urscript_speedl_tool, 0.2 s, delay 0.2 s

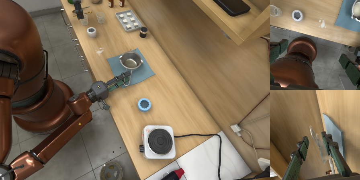R 16 620 376, 80 3 60, -2 100 -2, 40. L -219 409 589, 0 100 0, 45 0 -89, 138. Camera 1438, 9 89 44, 99 -10 0

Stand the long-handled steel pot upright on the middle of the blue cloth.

speedl(in_tool([0.000, -0.097, -0.100, 0.00, 0.00, 0.00]), a=5) # right
rq_move(181) # right
speedl(in_tool([0.000, 0.000, 0.000, 0.00, 0.00, 0.00]), a=5) # left
rq_move(0) # left
